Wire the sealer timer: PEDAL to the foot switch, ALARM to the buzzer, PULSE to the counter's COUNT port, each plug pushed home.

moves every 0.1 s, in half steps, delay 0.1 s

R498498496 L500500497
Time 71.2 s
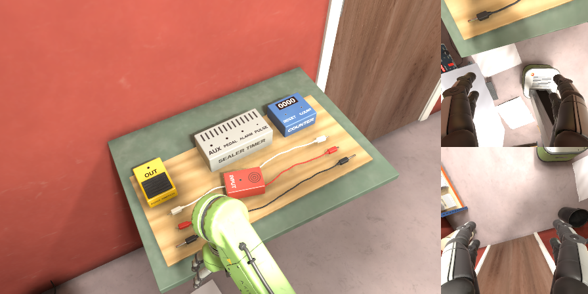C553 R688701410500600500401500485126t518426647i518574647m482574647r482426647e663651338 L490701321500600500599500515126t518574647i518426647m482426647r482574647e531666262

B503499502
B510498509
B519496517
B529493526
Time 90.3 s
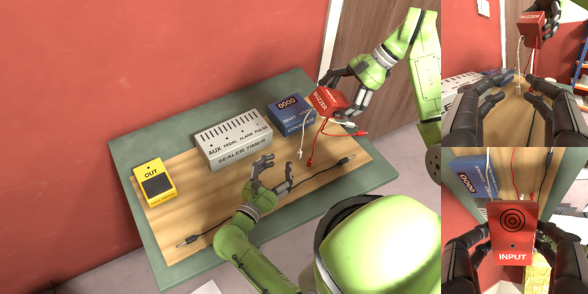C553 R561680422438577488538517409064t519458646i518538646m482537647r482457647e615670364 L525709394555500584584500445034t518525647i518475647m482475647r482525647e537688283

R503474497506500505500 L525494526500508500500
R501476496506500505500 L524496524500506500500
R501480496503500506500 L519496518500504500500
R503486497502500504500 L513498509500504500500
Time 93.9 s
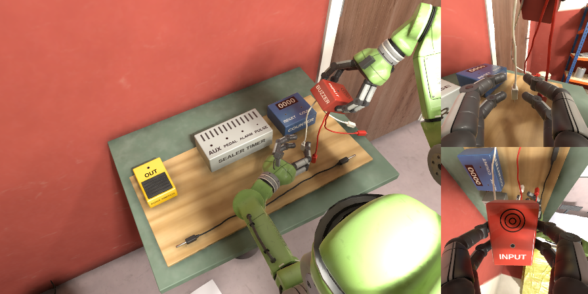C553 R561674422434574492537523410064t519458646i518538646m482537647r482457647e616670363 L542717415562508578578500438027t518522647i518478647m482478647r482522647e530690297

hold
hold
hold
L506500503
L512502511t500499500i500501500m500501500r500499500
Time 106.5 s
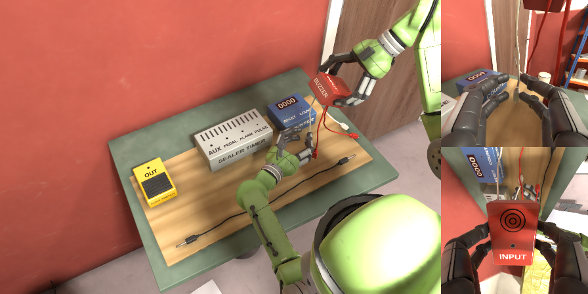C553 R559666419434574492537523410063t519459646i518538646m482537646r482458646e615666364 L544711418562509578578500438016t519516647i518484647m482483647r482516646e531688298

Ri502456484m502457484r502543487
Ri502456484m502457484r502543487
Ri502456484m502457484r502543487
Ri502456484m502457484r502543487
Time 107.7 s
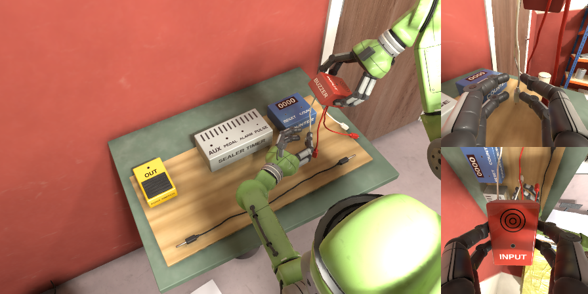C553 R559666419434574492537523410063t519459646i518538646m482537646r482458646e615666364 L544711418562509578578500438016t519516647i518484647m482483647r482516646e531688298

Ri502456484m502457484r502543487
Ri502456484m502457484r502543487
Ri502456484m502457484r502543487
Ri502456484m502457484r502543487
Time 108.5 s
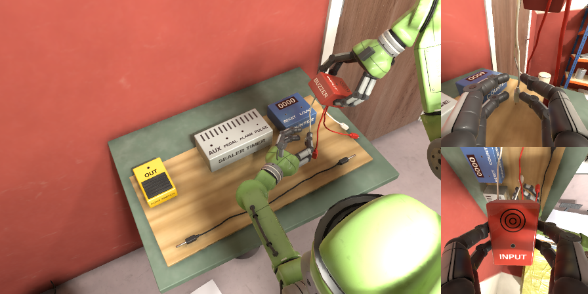C553 R559666419434574492537523410063t519459646i518538646m482537646r482458646e615666364 L544711418562509578578500438016t519516647i518484647m482483647r482516646e531688298

Ri502456484m502457484r502543487
Ri502456484m502457484r502543487
Ri502456484m502457484r502543487
Ri502456484m502457484r502543487
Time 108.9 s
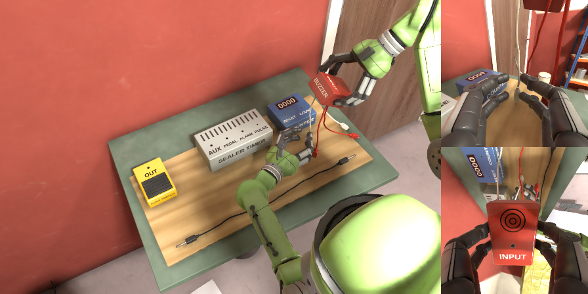C553 R559666419434574492537523410063t519459646i518538646m482537646r482458646e615666364 L544711418562509578578500438016t519516647i518484647m482483647r482516646e531688298

Ri502456484m502457484r502543487
Ri502456484m502457484r502543487
Ri502456484m502457484r502543487 Lt500502499i500499500m500499500r500501500
Ri502456484m502457484r502543487 L504498498500502500500
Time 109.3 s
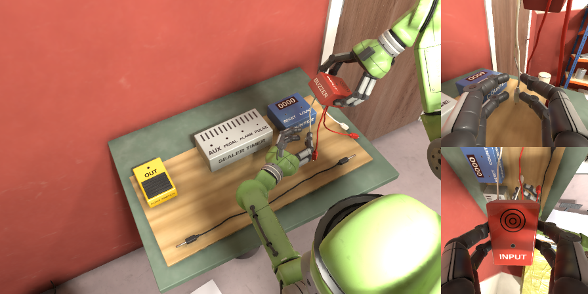C553 R559666419434574492537523410063t519459646i518538646m482537646r482458646e615666364 L544711418562509578578500438017t519516647i518483647m482483647r482516646e531688298

Ri502456484m502457484r502543487 L508500500t500503500i500497500m500497500r500503500
Ri502456484m502457484r502543487 L511504502
Rt499531493i502456484m502457484r502543487 L511508502
Ri502456484m502457484r502543487 L513506504
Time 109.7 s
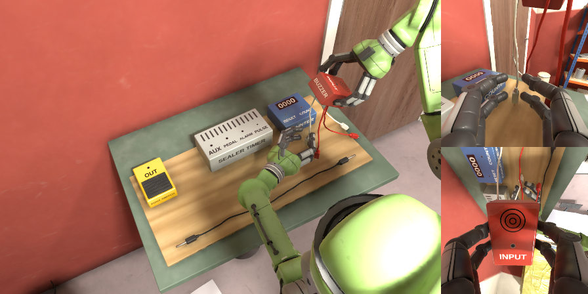C553 R559666419434574492537523410063t519459646i518538646m482537646r482458646e615666364 L546712419563509578578500437022t519519647i518481647m482481647r482519646e531688299

Ri502456484m502457484r502543487 L510504504
Ri502456484m502457484r502543487 L506502503
Ri502456484m502457484r502543487 L504502498
Ri502456484m502457484r502543487 L503500497
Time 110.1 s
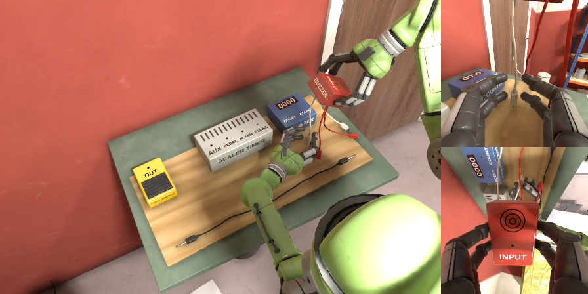C553 R559666419434574492537523410063t518459646i518538646m482537646r482458646e615666364 L547713420562509578578500437023t519519647i518480647m482480647r482519646e531688300

Ri502456484m502457484r502543487
Ri502456484m502457484r502543487
Ri502456484m502457484r502543487
Ri502456484m502457484r502543487
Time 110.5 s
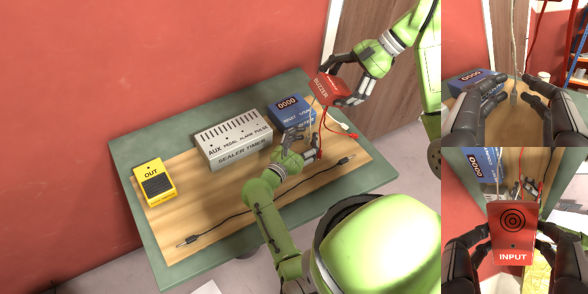C553 R559666419434574492537523410063t518459646i518538646m482537646r482458646e615666364 L547713420562509578578500437023t519519647i518480647m482480647r482519646e531689299

Ri502456484m502457484r502543487
Ri502456484m502457484r502543487 L501498499t500499500i500501500m500501500r500499500
Ri502456484m502457484r502543487 L501500501
Ri502456484m502457484r502543487 L503502503
Ri502456484m502457484r502543487 Lt500495498i500507498m500507498r500494498
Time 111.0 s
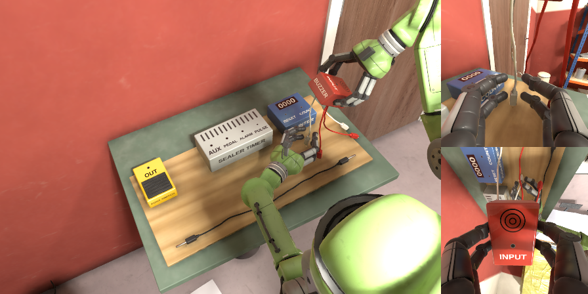C553 R559666419434574492537523410063t518459646i518538646m482537646r482458646e615666364 L548714420562509578578500437021t519518647i518481647m482481647r482519646e531689300

Ri502456484m502457484r502543487 Lt500499500i500501500m500501500r500499500
Ri502456484m502457484r502543487 L499498499t500495499i500507498m500507498r500493498
Ri502456484m502457484r502543487 Lt500498501i500501501m500502501r500499501
Ri502456484m502457484r502543487 Lt500497501i500503501m500503501r500497501
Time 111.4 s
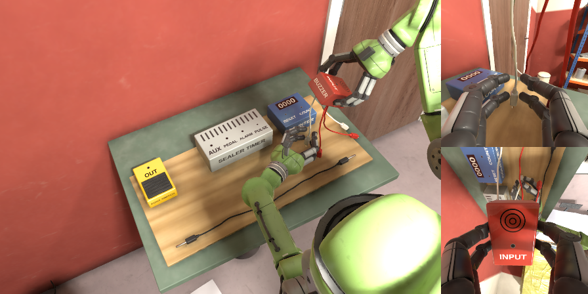C553 R559666419434574492537523410063t518459646i518538646m482537646r482458646e615666364 L548714421562509578578500437015t519516646i518485646m482485646r482515646e530689300

Ri502456484m502457484r502543487 Lt500497501i500502501m500497501r500503501
Ri502456484m502457484r502543487 Lt500495500i500504500
Ri502456484m502457484r502543487 Lt500494500i500505500m500498500
Ri502456484m502457484r502543487 Lt500495500i500505500
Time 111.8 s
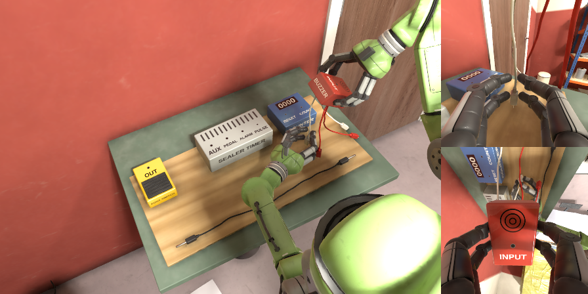C553 R559666419434574492537523410063t518459646i518538646m482537646r482458646e615666364 L548714421562509578578500437005t519510647i518489646m482484647r482516646e530689300

Ri502456484m502457484r502543487 Lt500495500i500505500
Ri502456484m502457484r502543487 Lt500494500i500506500
Ri502456484m502457484r502543487 Lt500493499i500507499
Ri502456484m502457484r502543487 Lt500495499i500505499
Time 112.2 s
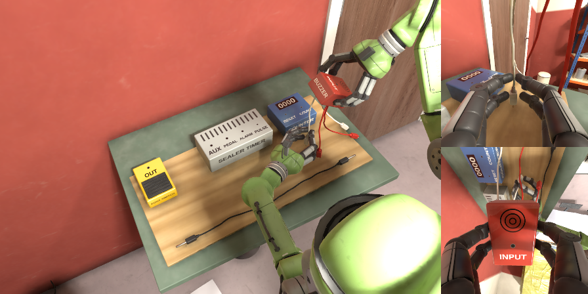C553 R559666419434574492537523410063t518459646i518538646m482537646r482458646e615666364 L548714421562509578578500437000t519507648i518491648m482483647r482517647e530689300

Ri502456484m502457484r502543487 Lt500486492i500519490m500517493r500484494
Ri502456484m502457484r502543487 Lt500475485i500534479m500531484r500469485
Ri502456484m502457484r502543487 Lt500469479i500543469m500538476r500462477
Ri502456484m502457484r502543487
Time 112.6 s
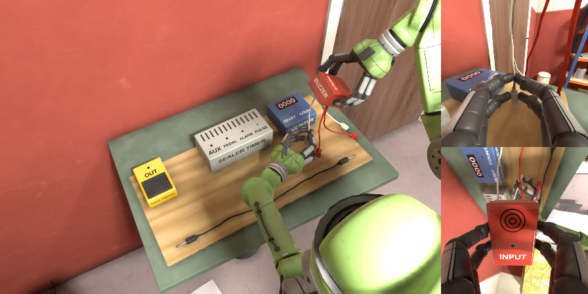C553 R559666419434574492537523410063t518459646i518538646m482537646r482458646e615666364 L548714421562509578578500437000t518503647i518492647m482488645r482512645e530689300

Ri502456484m502457484r502543487 Li500541470r500465478
Ri502456484m502457484r502543487
Ri502456484m502457484r502543487
Ri502456484m502457484r502543487 L500502497
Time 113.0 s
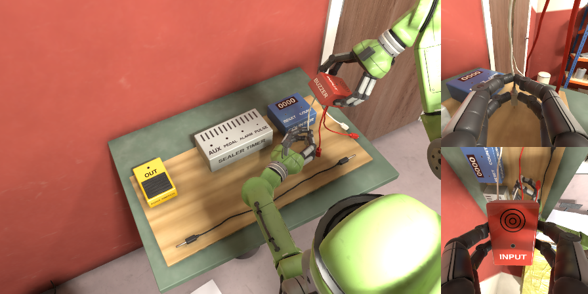C553 R559666419434574492537523410063t518459646i518538646m482537646r482458646e615666364 L548714421562509578578500437000t517503647i518493647m482488645r482512645e530689300

Ri502456484m502457484r502543487 L500506497
Ri502456484m502457484r502543487 L500508497
Ri502456484m502457484r502543487 L500508497
Ri502456484m502457484r502543487 L500506497499500499500
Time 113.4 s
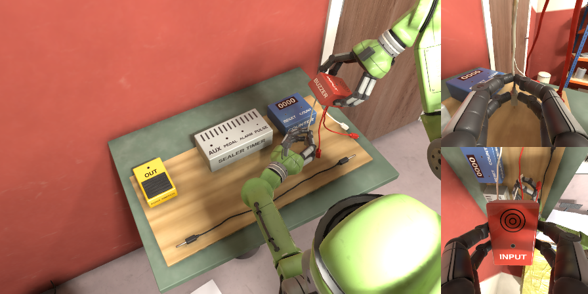C553 R559666419434574492537523410063t518459646i518538646m482537646r482458646e614666364 L548715421562509578578500437000t517503647i518493647m482488645r482512645e530689301

Ri501456484m502457484r502543487
Ri501456484m501457484r502543487
Ri501456484m501457484r502543487
Ri501456484m501457484r502543487
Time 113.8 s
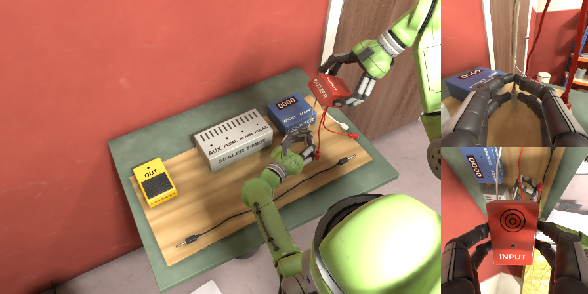C553 R559667419434575491537523410063t518459646i518538646m482537646r482458646e614666364 L548715421563509578578499437000t517503647i518493647m482488645r482512645e530689301

Ri501456484m501457484r501543487 L501504496
Ri501456484m501457484r501543487 L500508497
Ri501456484m501457484r501543487 L500510497
Ri501456484m501457484r501543487 L501510496
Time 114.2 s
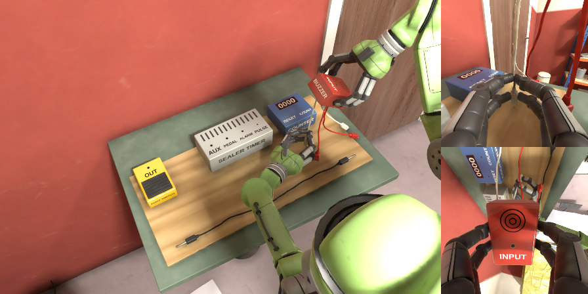C553 R559667419434575491537523410063t518459646i518538646m482537646r482458647e614666364 L548716421563509578578499437000t517503647i518493647m482488645r482512645e530689301

Ri501456484m501457484r501543487
Ri501456484m501457484r501543487
Ri501456484m501457484r501543487
Ri501456484m501457484r501543487
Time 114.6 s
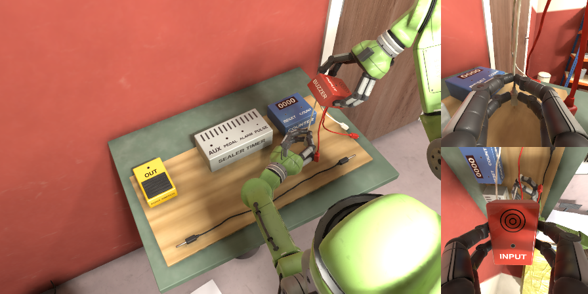C553 R558667419434575491537522410063t518459646i518538646m482537646r482458647e614666364 L548716421563509578578500437000t517503647i518493647m482488645r482512645e530689302

Ri501456484m501457484r501543487
Ri501456484m501457484r501543487 L501508493
Ri501456484m501457484r501543487 L501510493
Ri501456484m501457484r501543487 L501512493
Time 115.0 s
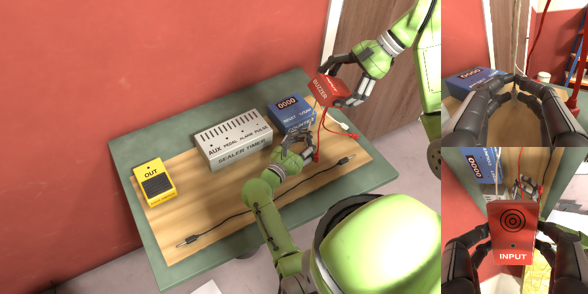C553 R558667419434575491537522410063t518459646i518538646m482537646r482458647e614666364 L548716421563508578578500437000t517503647i518493647m482488645r482512645e530689302

Ri501456484m501457484r501543487 L503514494
L504514493
L502514491
hold
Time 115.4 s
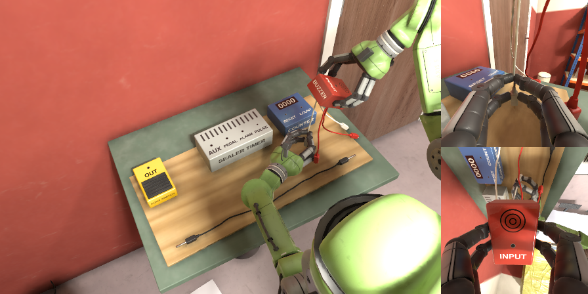C553 R558667419434575491537522410063t518459646i518538646m482537646r482458647e614666364 L548717421562508578578500437000t517503647i518493647m482488645r482512645e530689302

L501512493
hold
hold
hold
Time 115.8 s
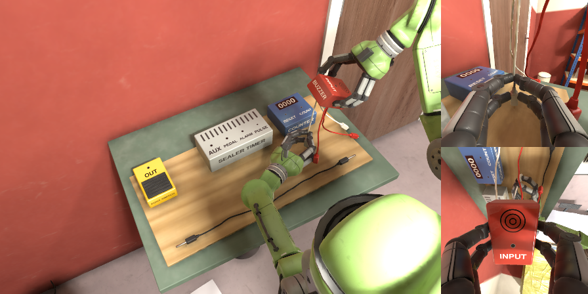C553 R558667419434575491537522410063t518459646i518538646m482537647r482458647e614666364 L548717421562508578578500437000t517503647i518493647m482488645r482512645e530689302

L501514493
L501516493
L501518493
hold
L502516491
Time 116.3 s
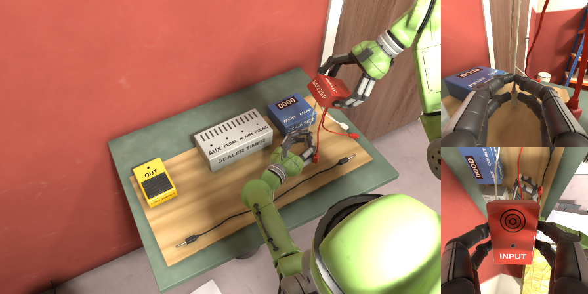C553 R558667419435575491537522410063t518459646i518538646m482537647r482458647e614666364 L548717421562508578578500437000t518503647i518493647m482488645r482512645e530689302

hold
hold
hold
hold
hold
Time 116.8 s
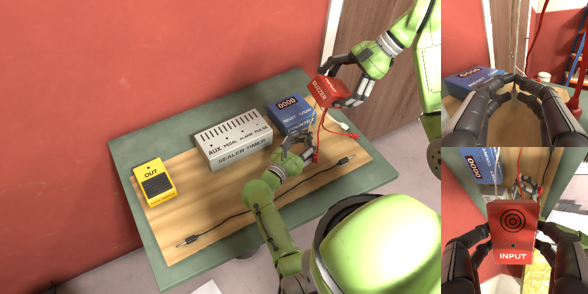C553 R558667419435575491537522410063t518459646i518538646m482537647r482458647e614666364 L548717421562508578578500437000t518503647i518493647m482488645r482512645e530689302

R504484498
R504482498
R506480497
R506480497
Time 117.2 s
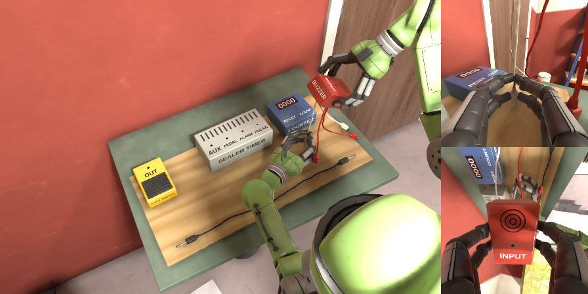C553 R558667419435575491538522410063t518459646i518538646m482537647r482458647e614665364 L548717421562508578578500437000t518503647i518493647m482488645r482512645e530689302

hold
hold
hold
R504482496
R504480496
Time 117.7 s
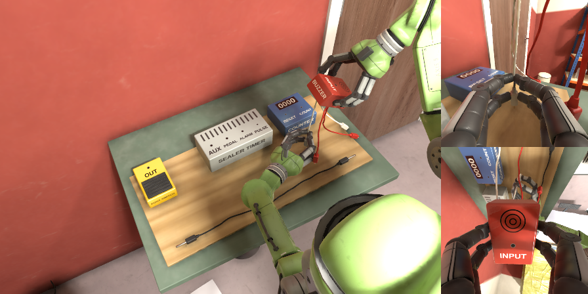C553 R558667419435575491538522410063t518459646i518538646m482537647r482458647e614665365 L548717421562508578578500437000t518503647i518493647m482488645r482512645e530689302

R506478497
R507478498
hold
R506480497
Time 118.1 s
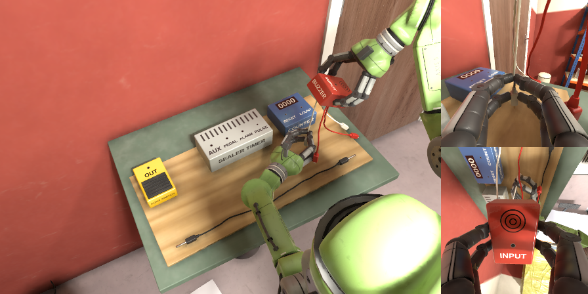C553 R558666419435575491538521410063t518460646i518538646m482537647r482458647e614664365 L548716422562507578578500437000t518503647i518493647m482488645r482512645e530689302

hold
hold
R506478497
R506476497
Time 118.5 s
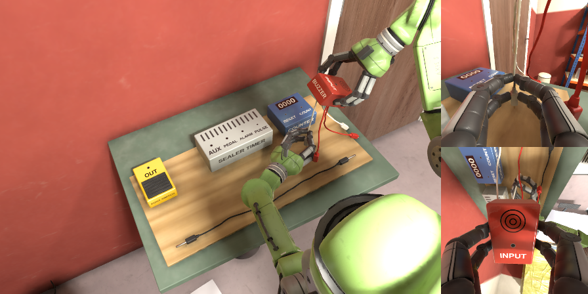C553 R558666419435576491538521410063t518460646i518539646m482537647r482458647e614664365 L548716422562507578578500437000t518503647i518493647m482488645r482512645e530689302

R504476496
R504476496
hold
hold
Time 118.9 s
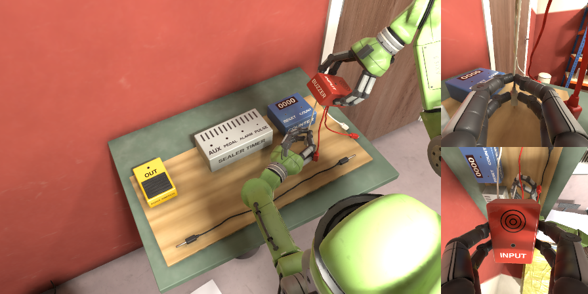C553 R558665419435576491538521410063t518460647i518539646m482538647r482458647e614663365 L548716422562507578578501437000t518503647i518493647m482488645r482512645e530689302

hold
L502516489
L501504487
L502486489
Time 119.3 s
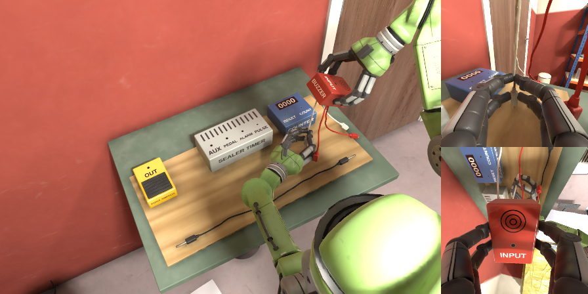C553 R558665419435575491538521410063t518460647i518539646m482538647r482458647e614663365 L548715422562508578578500437000t518503647i518493647m482488645r482512645e530689301

L502468491497498500500
L498458490500492500500
R504498498 L492452488504486498500
L488456486504482498500
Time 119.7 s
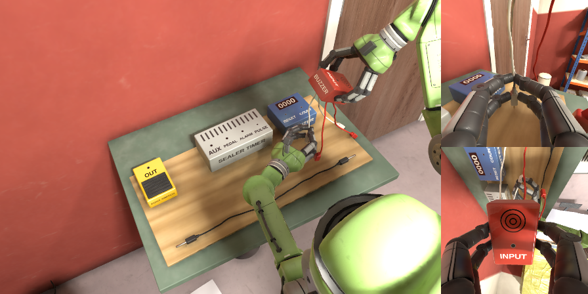C553 R559662419434574492537523410063t518460647i518539646m482538647r482459647e614663365 L547708420559508580580500441000t517503646i518493647m482488645r482512645e532688296

L487458485504480498500
L487460485504478498500
L487462485504478498500
L487462485506480497500
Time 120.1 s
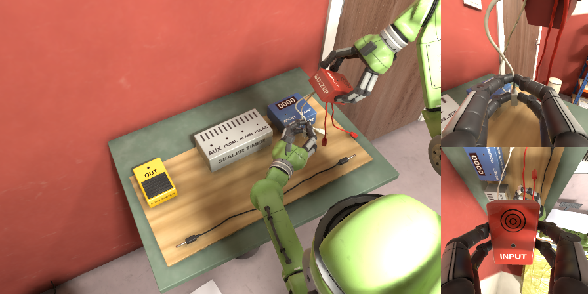C553 R559663419433574492537523410063t518460647i518539646m482538647r482459647e614663365 L544700418546506588588500453000t517503646i518493647m482488645r482512645e535686287

L487464485506480497500
L488464486504478498500
L488464486504478498500
L489464485504480498500
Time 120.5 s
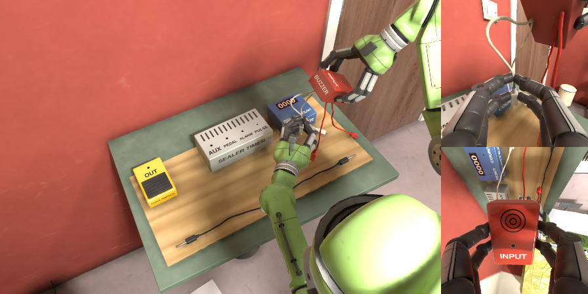C553 R559663419433574492537523410063t518460647i518539646m482538647r482459647e614664365 L541692416532503595595500468000t517503646i518493647m482488645r482512645e536684280

L488466486504480498500
L491474489504484498500
L495482493501490499500
L498488496
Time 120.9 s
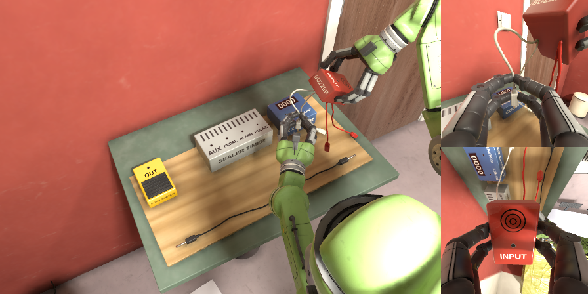C553 R559663419434574492537523410063t518460647i518539646m482538647r482459647e614664365 L538686413520501598598500480000t517503646i518493647m482488645r482512645e536682276

hold
hold
hold
hold
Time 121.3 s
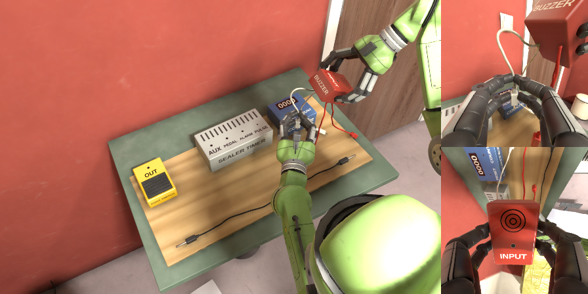C553 R559663419434574492537523410063t518460647i518539646m482538647r482459647e614664365 L538685413519501598598499481000t517503646i518493647m482488645r482512645e536681275

hold
hold
hold
hold
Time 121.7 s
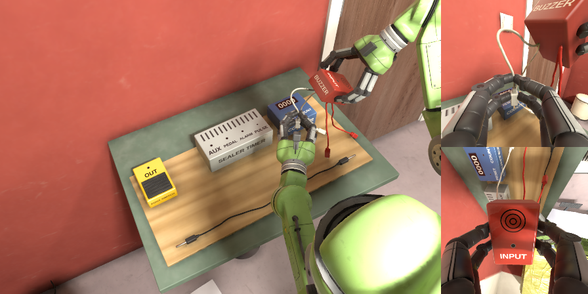C553 R559663419434574492537523410063t518460647i518539646m482538647r482459647e614664365 L538685413519501598598499481000t517503646i518493647m482488645r482512645e536681275

hold
hold
hold
hold
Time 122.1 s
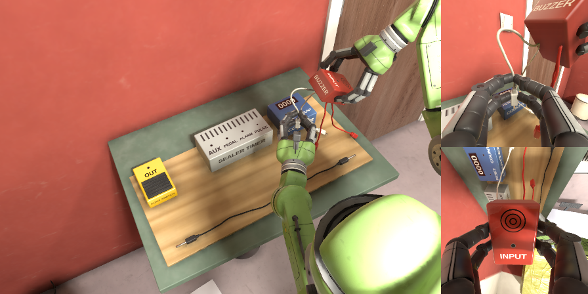C553 R559663419434574492537523410063t518460647i518539646m482538647r482459647e614664365 L538685413519501598598499481000t517503646i518493647m482488645r482512645e536681275

hold
L503504500500504500500
L506512503500508500500
L509520505499514501500
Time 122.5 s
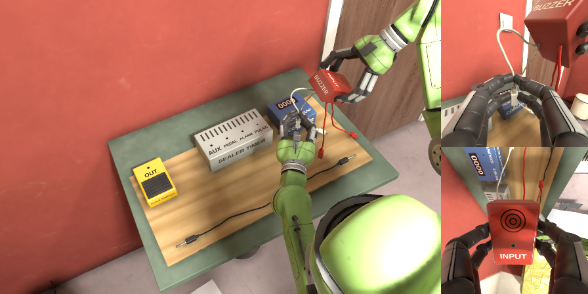C553 R559663419434574492537523410063t518460647i518539646m482538647r482459647e614664365 L538686414520501598598499480000t517503646i518493647m482488645r482512645e536682276

L512524508497518503500
L513524509496520502500
L513524509496522502500
L512526508496522502500
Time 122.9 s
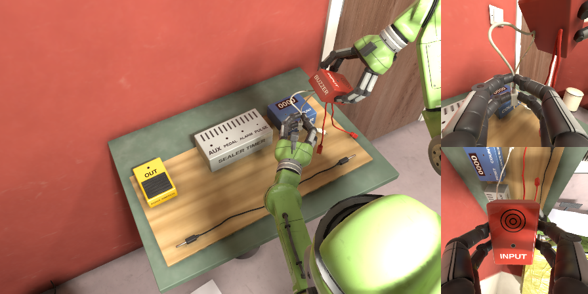C553 R559663419434574492537523410063t518460647i518539646m482538647r482459647e614664365 L541691416532503595595500468000t517503646i518493647m482488645r482512645e536684281

L512526508497522500500
L512526508497520500500
L512524508497520503500
L512524508497520503500
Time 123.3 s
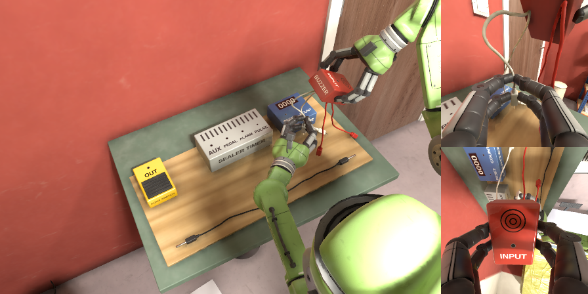C553 R559663419434574492537523410063t518460647i518539646m482538647r482459647e614664365 L544698418548505588588500452000t517503646i518493647m482488645r482512645e534687290

L514526508496520502500
L514534508496520502500
L512540505497516503500
L506546503499510501500
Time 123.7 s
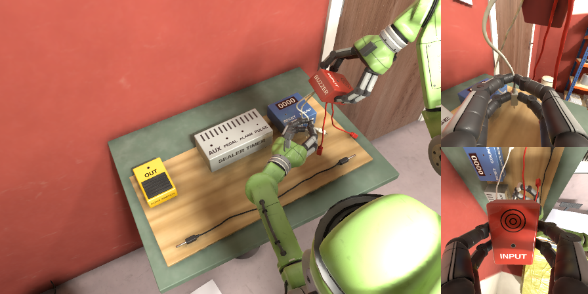C553 R559663419434574492537523410063t518460647i518539646m482538647r482459647e614664365 L547703420559508580581499441000t517503646i518493647m482488645r482512645e532687296

L503546500
L500534497
L500522497
L500512497
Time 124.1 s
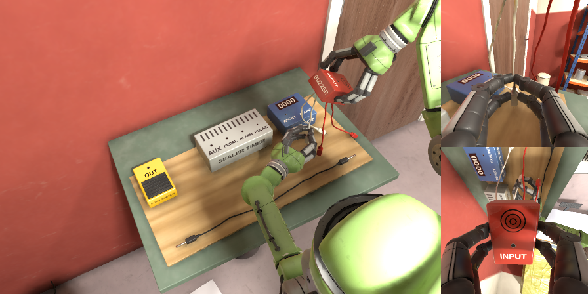C553 R559663419434574492537523410063t518460647i518539646m482538647r482459647e614664365 L548712421563508578578500437000t517503646i518493647m482488645r482512645e531689300

L500508494
hold
hold
L501510496
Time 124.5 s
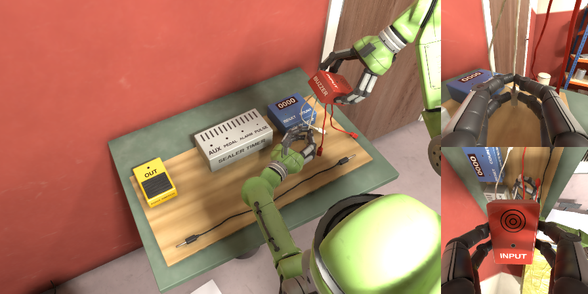C553 R559664419434575491537522410063t518460647i518539646m482538647r482459647e614663365 L548713421562508578578500437000t517503646i518493647m482488645r482512645e530689301

L501516496
L501520496497500500500
L501522496
hold
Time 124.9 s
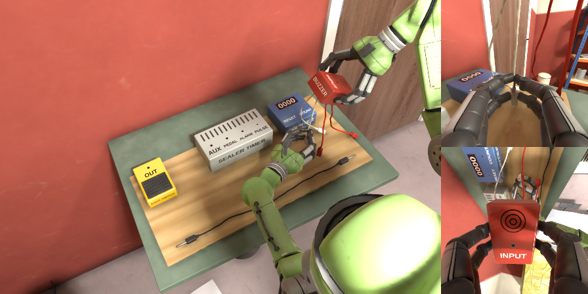C553 R559664419434575491537522410063t518460647i518539646m482538647r482459647e614664365 L548714422562508578578500437000t517503646i518493647m482488645r482512645e530689302

L501518493
hold
hold
hold
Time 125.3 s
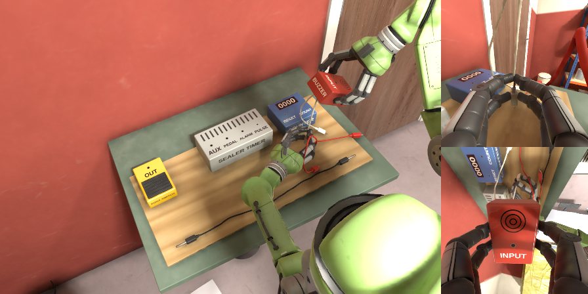C553 R558664419435575491537522410063t518460647i518539646m482538647r482459647e614663365 L548715422563508578578500437000t517503646i518493647m482488645r482512645e530689302

R506486500512490505500
R507488501521478506500
R508488500526474507500
R508488500526474507500 Li500540471
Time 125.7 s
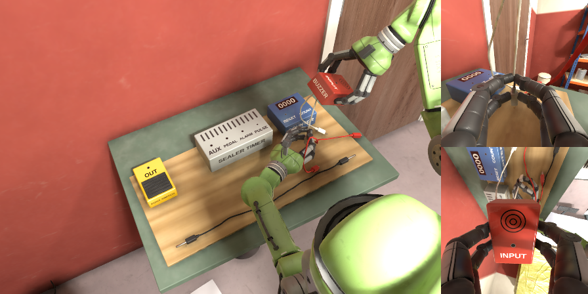C553 R559665420435575491546530417063t518460647i518539646m482538647r482459647e614663365 L548715422562508578578500437000t517503647i518493647m482488645r482512645e530689302

R508488500526474507500
R507488501526474507500
R506488503524474506500
R506488503524476506500
